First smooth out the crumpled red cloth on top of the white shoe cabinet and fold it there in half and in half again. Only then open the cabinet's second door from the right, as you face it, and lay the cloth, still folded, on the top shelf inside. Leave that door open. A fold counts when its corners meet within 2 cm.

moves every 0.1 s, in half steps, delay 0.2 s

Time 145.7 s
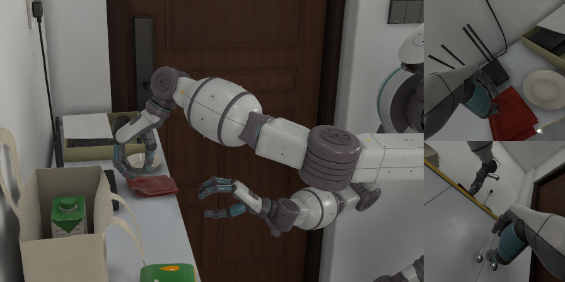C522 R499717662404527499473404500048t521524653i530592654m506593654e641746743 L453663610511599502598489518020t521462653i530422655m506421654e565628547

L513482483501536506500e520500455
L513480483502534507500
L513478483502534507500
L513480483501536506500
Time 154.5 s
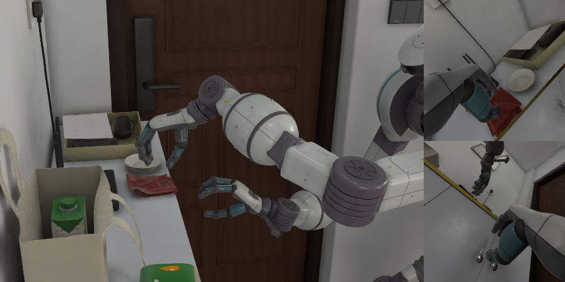C522 R499717662404527499473404500048t521524653i530592654m506593654e640747743 L467662619476597499597524491036t521470653i530414654m506414655e574637526

L506528522502478514500
L503526515501486511500
L502534507
L500526503499498502500
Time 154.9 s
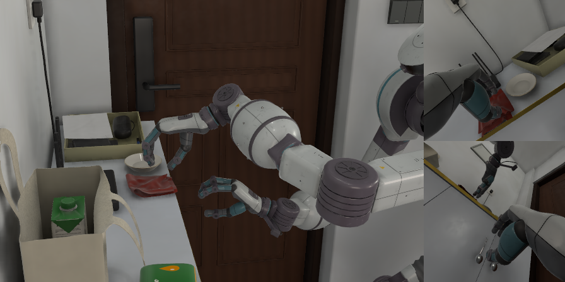C522 R499717663404527499473404500048t521524653i530592654m506593654e640747743 L468665624464593496593537510036t521470653i530414654m506414655e571640530

L500518500500498500500
L500512500
hold
hold
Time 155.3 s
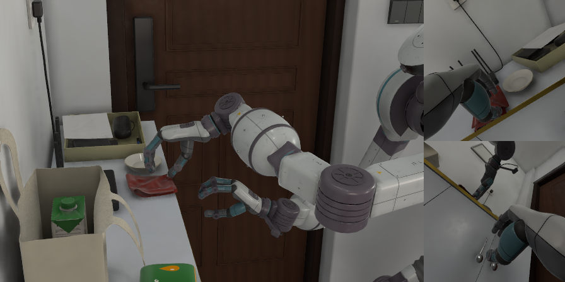C522 R499717663404527499473404500048t521524653i530592654m506593654e641747743 L468671625462592495592538512036t521470653i530414654m506414655e571644531

L500500500
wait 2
L500502500
hold
L500504500
hold
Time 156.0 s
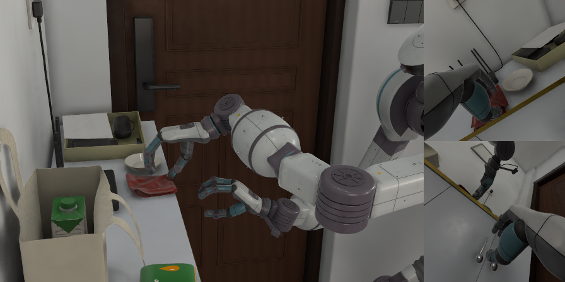C522 R499717662404527499473404500048t521524653i530592654m506593654e640747743 L468671624462593495592538512036t521470653i530414654m506414655e571644531

L500504500
hold
L500502500
L499502502
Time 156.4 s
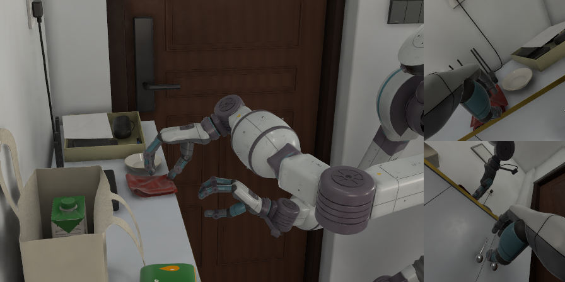C522 R499717662404527499473404500048t521524653i530592654m506593654e640747743 L468672624462593495592538512036t521470653i530414654m506414655e571645531

L492504504
L488504506
L487504507
L488504506
Lt501501501
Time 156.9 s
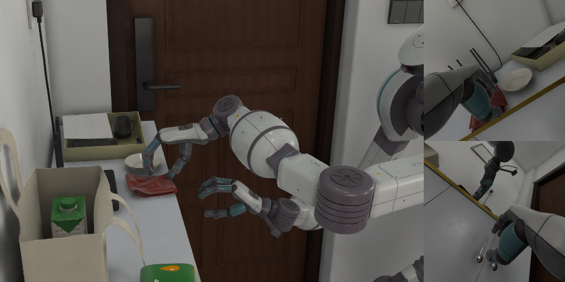C522 R499717662404527499473404500048t521524653i530592654m506593654e640747743 L466672625463593495592538512036t521470653i530414654m506414655e570645533

L497504500
hold
hold
L497496500500500500500t502501500
L498488499500502500500t502502500
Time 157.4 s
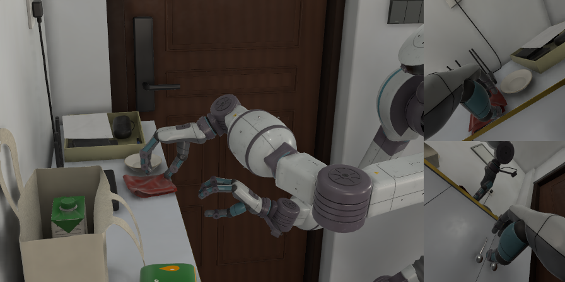C522 R499717662404527499473404500048t521524653i530592654m506593654e640747743 L465672626463593495592538512035t521469653i530414654m506414655e570645534

L496478495500508497500t501501500
L495472491499516494500t499501500i500499500m500498500
L491474483497528490500t499504500i500495500m500495500
L487482477497538485500e517480468
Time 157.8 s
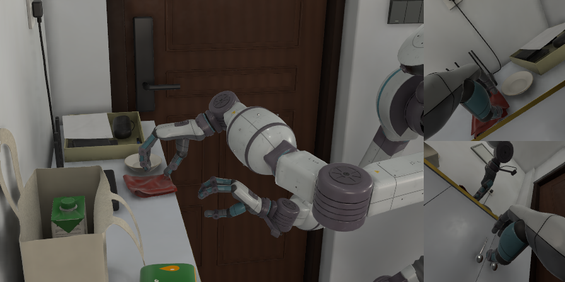C522 R499717662404527499473404500048t521524653i530592654m506593654e640747743 L465670626464593496593537510037t522471653i530414654m506414655e570644533

L485484473498542483500e516480469
L484484475498544483500e512482479
L484486475498544483500
L484484475499544484500
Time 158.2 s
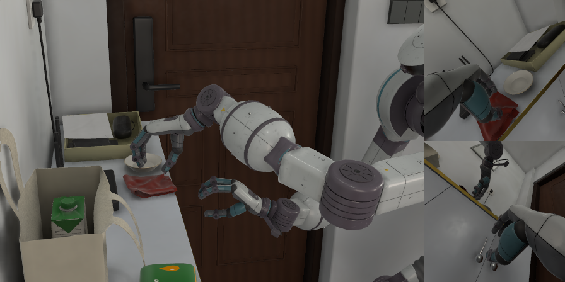C522 R499717662404527499473404500048t521524653i530592654m506593654e640747743 L462665621474597502595526481045t521475653i530409654m506409655e573639528

L483488477498546486500
L482492478497546488500
L479494481496546489500
L481498482493546492500
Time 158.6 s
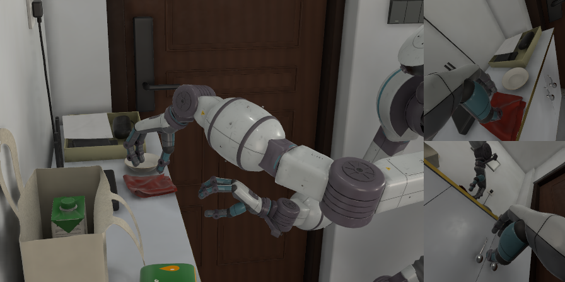C522 R499717662404527499473404500048t521524653i530592654m506593654e640748743 L460663616485599506587516453045t521475653i530409654m506409655e573638527

L479500481492546494500
L479502481491546493500e476486560
L479500484492544494500
L483498487492540494500
